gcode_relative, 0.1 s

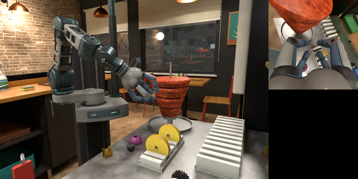R 394 226 206, 7 73 -68, 94 -28 -21, 41, tips 0 -30 158, 30 0 157, 0 30 158, -30 0 158. Base. Camera 1122 -96 382, -93 31 -19, 32 95 -3

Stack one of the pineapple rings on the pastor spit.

G91 G1 X14.4 Y-0.2 Z-7.6 A-6.4 B-3.3 C1.5 S41.4
